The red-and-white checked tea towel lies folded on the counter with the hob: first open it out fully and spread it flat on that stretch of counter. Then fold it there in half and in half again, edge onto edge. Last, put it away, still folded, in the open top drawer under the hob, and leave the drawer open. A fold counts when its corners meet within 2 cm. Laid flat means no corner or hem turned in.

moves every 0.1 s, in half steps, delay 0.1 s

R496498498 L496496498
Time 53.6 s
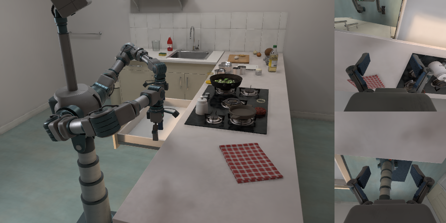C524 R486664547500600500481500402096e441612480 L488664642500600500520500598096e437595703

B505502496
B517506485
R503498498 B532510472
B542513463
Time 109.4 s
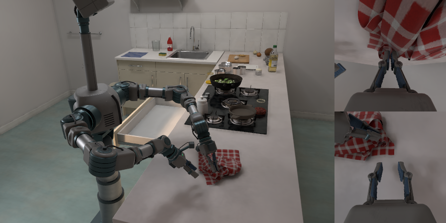C524 R528700520566575506510500400039e440639458 L555709533528581448588500547003e517647637

R498498501
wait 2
R497496492500492500500 L495466514500490500500
R497496482500484500500 L493438528500482500500
R497496480500480500500 L490424534500478500500
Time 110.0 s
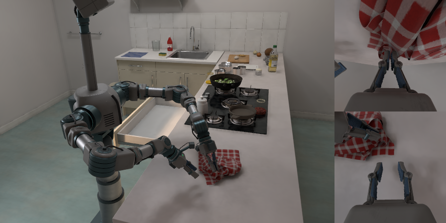C524 R528700519566575509514500401039e438638457 L555704535530581449586500551003e517643640

R498496484500480500500 L490428537500478500500
R499496488500480500500 L491430539500480500500
R499498488500480500500 L491432542501480502500
R500496490500480500500 L492432546501480502500
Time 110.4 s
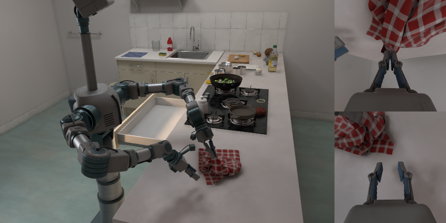C524 R528700515563575520530500405039e434637455 L553688544539581455576500565003e516634647

R500496490500482500500 L491438542500480500500
R499498496500488500500 L493460528
hold
R498498501 L500496503
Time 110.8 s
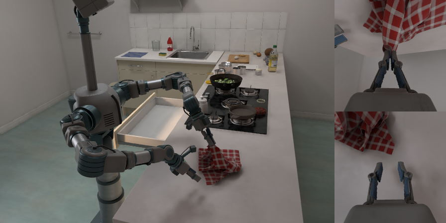C524 R528700513561575526539500408039e432635454 L552680550543581459570500571003e515630651

hold
hold
L497496502500498500500
R498496504
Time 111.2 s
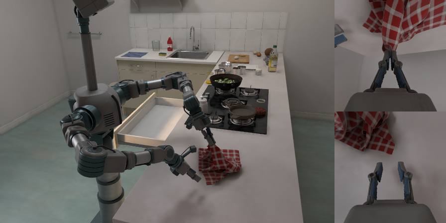C524 R528700513561575526539500408039e432635454 L552680550542581459570500572003e515630651

R498496504
hold
R497496502
hold
hold
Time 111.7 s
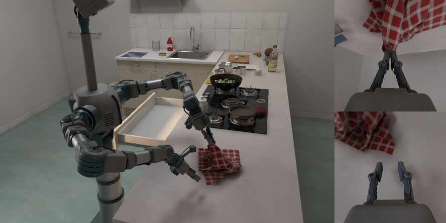C524 R528700513561575526539500408039e432635454 L552680550543581459569500572003e515630651

R500496507500504500500 L497488512494486502500
R502494513500508500500 L498480524490472503500
R502492516500510500500 L497476530487468502500
R502492516499510498500 L497476530487468502500e496490515
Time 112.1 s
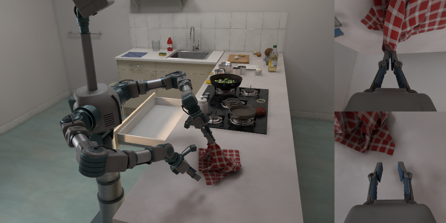C524 R528699515562575523534500406039e434636455 L552677553548579462557505582003e515629654

R502494516499508498500 L496476528488466504500
R502494516500508500500 L496476528488466504500
R502494513500510500500 L497480530488466504500
R505492514500510500500 L497478530487466502500
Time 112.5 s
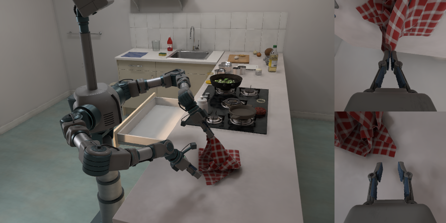C524 R530699518564574518527500404039e437636456 L552672560556577468531516594003e514627657

R506494518500508500500 L497478530488466504500
R507494520500508500500 L497478530490468503500
R507494520500510500500 L498478531490468503500
R508496521500510500500 L498480531487466502500
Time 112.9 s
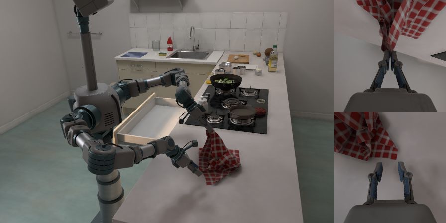C524 R531698522565575514521500402039e441637459 L552668566560576475510524597003e513626659

R509496523500512500500 L498482531484468505500
R511496525500514500500 L500482530479472505500
R513496525500514500500 L500482530478474504500
R515496527500514500500 L500484530476474505500
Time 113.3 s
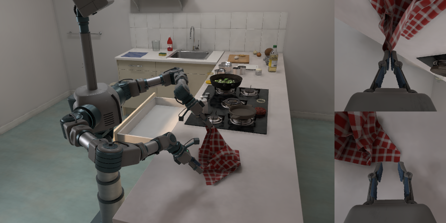C524 R534698526566575508512500401039e447638464 L552665572563574478488538592003e512627664

R515498527498514501500 L500484530476474505500
R516498528498514501500 L500484530476474505500
R517498530501514502500 L500486530478474507500
R517498530501516502500 L500486530478474507500
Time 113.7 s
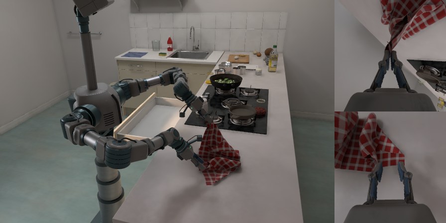C524 R539698533565576500500501400039e454639470 L553662579564573477466554577003e510629670

R517498530500516500500 L500486530476474505500
R517498530500514500500 L500484530476474505500
R517498530498514501500 L501486532476474505500
R518498531498514501500 L500486530476474505500
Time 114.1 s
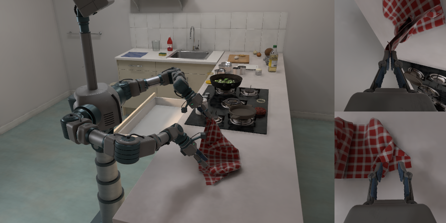C524 R543699540564577492489500401039e461639479 L553659586566572477450564558003e508631676

R520498530500516500500 L500486530476474505500
R517498527500514500500 L500486527478476504500e488500521
R507498517500508500500 L499490516487486502500
hold
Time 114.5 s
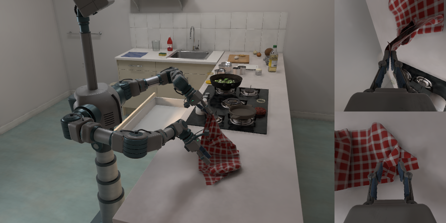C524 R547699545563577487480500402039e466640487 L554658591567571477442569542003e505631681

hold
hold
hold
L497496500
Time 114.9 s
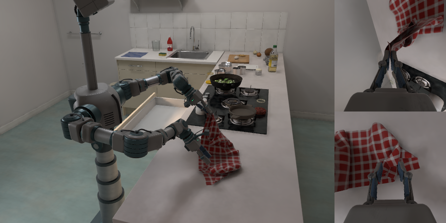C524 R547699545563577487481500402039e466640487 L554658591567571477442569543003e505631681

R498498497 L496496498
hold
R496498495 L496494495
R498496497
L497496500
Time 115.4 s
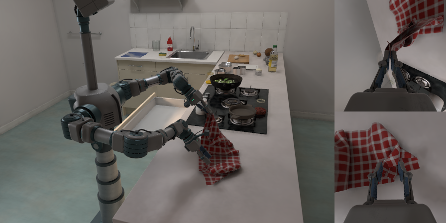C524 R547699544563577487481500402039e466640487 L554657590567571477442569543003e506631681

R497496500
hold
hold
hold
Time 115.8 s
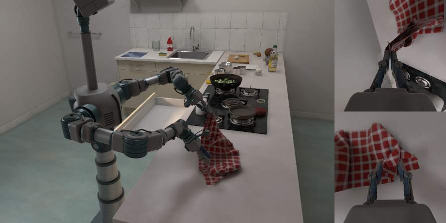C524 R547699544563577487481500402039e466640487 L554658590567571477442569543003e505631681

R500506510500514500500
R504514522500528500496
R507518530500532500500
R509516528500532500497
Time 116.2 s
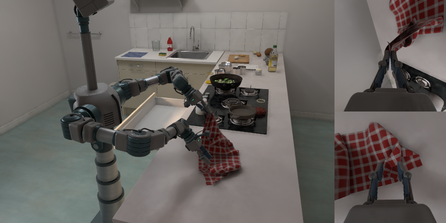C524 R548702548560577478465500406035e470643495 L554658590567571477442569543003e505631681

R505518524500532500500
R503518520499530498500
R501518514499522498500
R499518513500514500500
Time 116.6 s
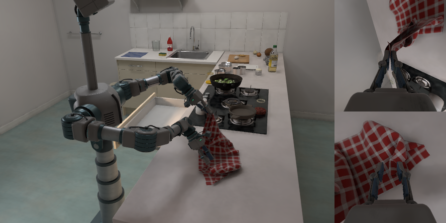C524 R550707553553577464445499416033e474647508 L554658591567571477442569543003e506631681

R499520508
R498522504502502499500
R497524500
R496522498
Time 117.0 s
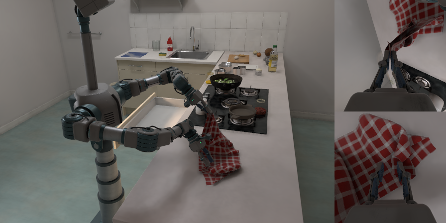C524 R550713554553577464443500418033e475650511 L554658590567571477442569543003e506631681

R497512500
hold
hold
hold
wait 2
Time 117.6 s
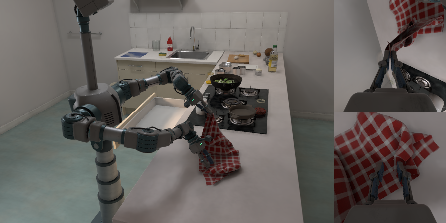C524 R550713554553577463444500417033e475651511 L554658590567571477442569543003e506631681

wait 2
R496500498
R496498498500500500491
R496498495
R494498492503500500483
R491498492503500500500
R491498492500500500492
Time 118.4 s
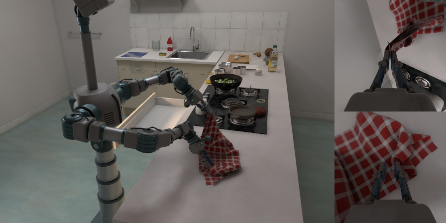C524 R550713553553577464443500418016e475650510 L554658590567571477442569543003e506631681

R493500490500500500500
R493498490500500500492
R491498492
R492498493
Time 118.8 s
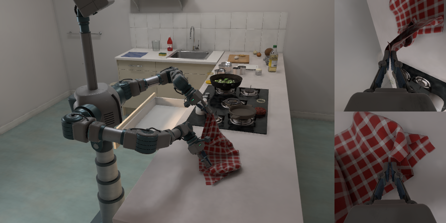C524 R548713551553577463443499418000e474650508 L554658590567571477442569543003e506631681

hold
hold
hold
R499484498502500499512
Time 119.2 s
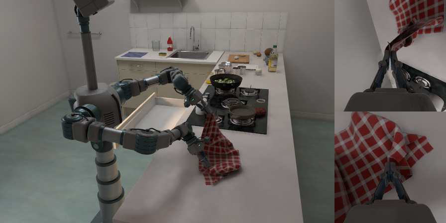C524 R548713551553577463443499418000e474650507 L554658590567571477442569543003e506631681

R499472498502500499520
R495474494
R490488490
R491504492
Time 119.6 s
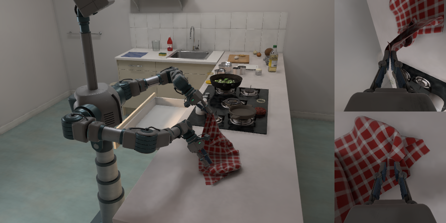C524 R547710550553577464443500418020e474648505 L554658590567571477442569543003e506631681

R495514496
R497518500
R497514500
hold
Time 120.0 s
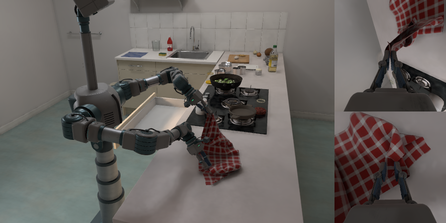C524 R547713550553577464443500418020e474650506 L554658590567571477442569543003e506631681

R496502498
hold
hold
R500500500501500502494
R502500503501500502490
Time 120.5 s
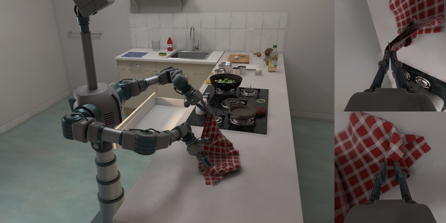C524 R547713550553576463443500418020e474650506 L554658590567571477442569543003e506631681

R502502506
R502500506500500500495
R501500504500500500495
R501500504
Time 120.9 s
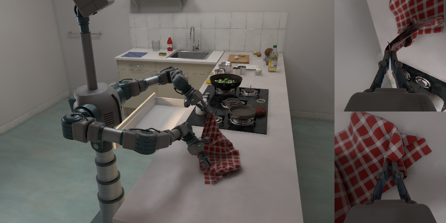C524 R548713551553577463443499418001e474650508 L554658590567571477442569543003e506631681

hold
hold
hold
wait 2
R493480490
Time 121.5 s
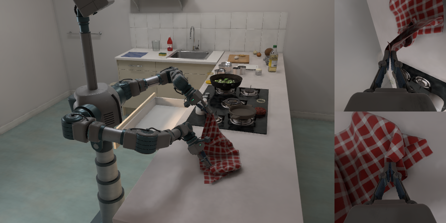C524 R549713551553577463443499418001e474650508 L554658590567571477442569543003e506631681

R487462479502498499500
R485454469500496497500
R481460464499494498500
R479464461498490497500
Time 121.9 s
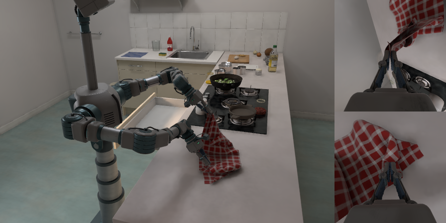C524 R546705546555576465446500416000e472645500 L554658590567571477442569543003e506631681

R478470459498490497500
R477476455499490498500
R477482455499488498500
R476488453500486500500
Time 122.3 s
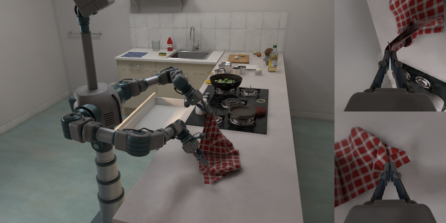C524 R541701537559574469453500412000e467641488 L554658590567571477442569543003e506631681

R475494456500488500500
R483496473500492500500
hold
hold
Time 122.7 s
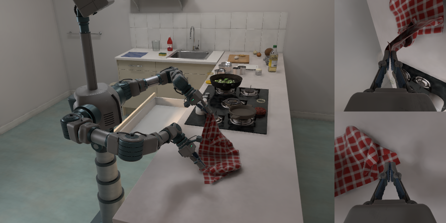C524 R538700531561574473459500409000e462639480 L554657590567571477442569543003e505631681

hold
hold
hold
hold
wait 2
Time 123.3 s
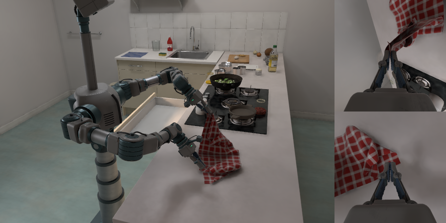C524 R538700531561575473459500409000e462639481 L554658590567571477442569543003e505631681

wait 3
R509502518502514503509
R518506541505528506518
R522506553506534508500
R520506555507534510511
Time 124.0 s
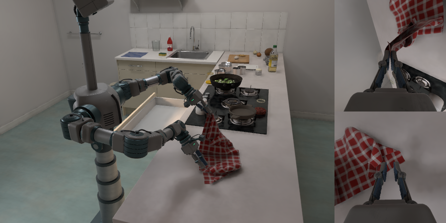C524 R542702540550579464442500419021e469642492 L554658590567571477442569543003e505631681

R519506553506534508500
R518504549506532508500
R509502528504520505500
R500498507
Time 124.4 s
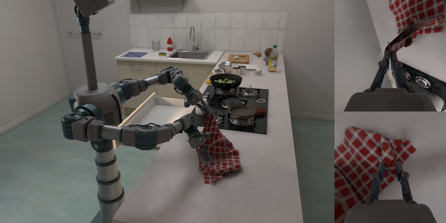C524 R546703549539582458427499431028e475644509 L554658591567571477442569543003e506631681

R496496498
hold
hold
hold
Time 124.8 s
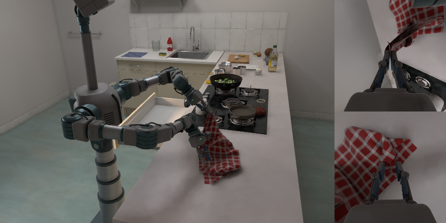C524 R546703548539582458428500431028e475644508 L554658590567571477442569543003e506631681

hold
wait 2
R497500500505514504497
R497504502512526506500
R497506502513532508496
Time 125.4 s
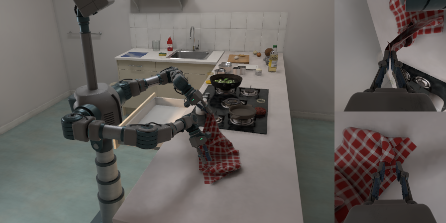C524 R546704549532585459420501440024e475645511 L554658590567571477442569543003e506631681

R497506502512532506496
R497506502512532506500
R497506502513532508500
R496506501513532508500
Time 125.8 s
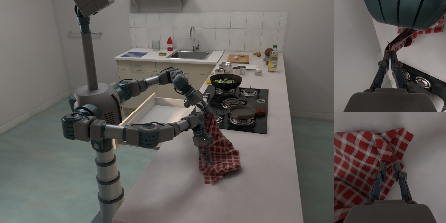C524 R546706549516591461408500462021e476648517 L554658590567571477442569543003e506631681

R497508502512528506500
R497514502508518504500
R497520500503508500497
R497524500
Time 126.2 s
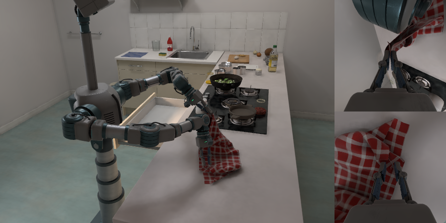C524 R546710550509593464404499473018e477650521 L554658590567571477442569543003e506631681

R497522500
R496512498
hold
hold
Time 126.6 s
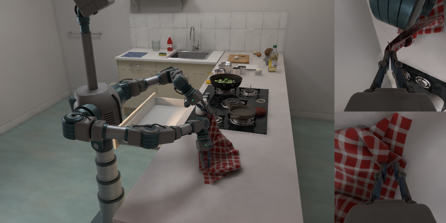C524 R547713550510593464404500473018e476652522 L554658590567571477442569543003e506631681

hold
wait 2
R496498498500500500492
hold
hold
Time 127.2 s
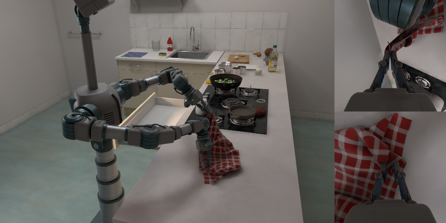C524 R546713550510593464404499473010e476652522 L554658590567571477442569543003e506631681

hold
R497496500
hold
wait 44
R494498499500500500495
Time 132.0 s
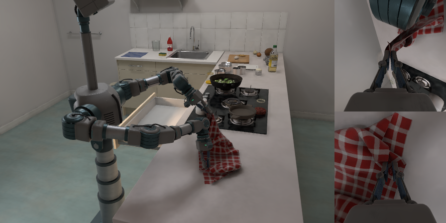C524 R547713550510593464404499473010e476652522 L554658590567571477442569543003e506631681

R494498499500500500495
R496496498500500500495
hold
hold
hold
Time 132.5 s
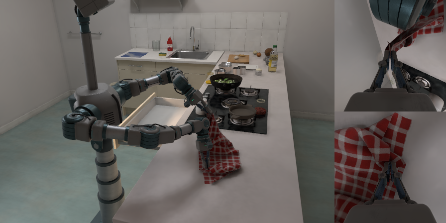C524 R546713550510593464404499473002e476652522 L554658590567571477442569543003e506631681

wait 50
R495488496
R495478494
R494472492
R494474492502500499500 L496496498
R495482494
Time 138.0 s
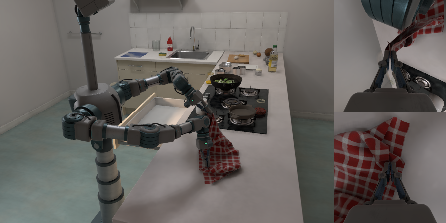C524 R546709549510593464404500473002e476650519 L554658590567571477442569543003e506631681

hold
hold
hold
hold
R496492498 L496492498
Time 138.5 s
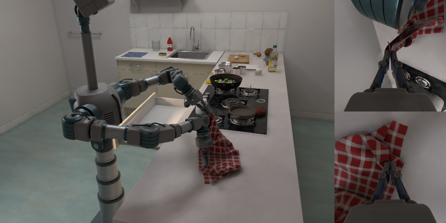C524 R546708549510593464404500473002e476649519 L554658590567571477442569543003e506631681

R497480500e499480513 L496480498e505508496
R497464500e501456514 L496464498e505506494
R497450500e499444513 L497452500e504496492
R494446499e500446510 L497448500e504488492
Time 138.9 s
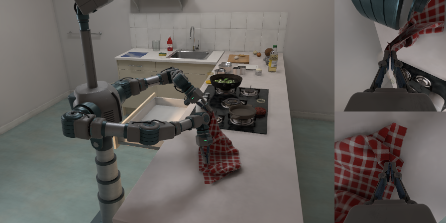C524 R546701549510593464404500473002e476641520 L554651590567571477442569543003e506631679

R496452498e499450513 L496452498e502482493
R496456498e499454513 L496456498e502480493
R496456498e499452513 L498456497e501478494
R496456498e499452513 L496458498e501478494
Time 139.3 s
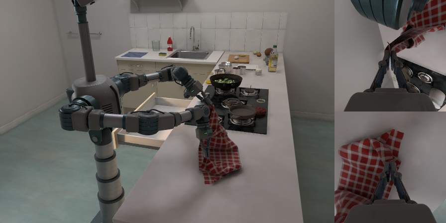C524 R546693549510593464404500473002e476630520 L554642590567571477442569543003e507626678

R496466498e501460514 L497466500e500484497
Re501480514 Le502498496
hold
hold
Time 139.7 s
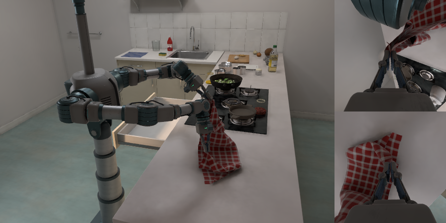C524 R546688549510593464404500473002e476624521 L554638590567571477442569543003e507624678

hold
hold
hold
R492474459503494490500 L513486501488490501500
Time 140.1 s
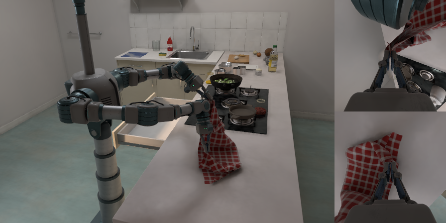C524 R546688549510593464404500473002e476624521 L554638590567571477442569543003e507624677

R489452421507488482500 L530478503477480502500
R487442401511484477500 L537476500472476503500
R484442400511484477500 L537476500474476502500
R485442402509484478500 L537474503474476502500
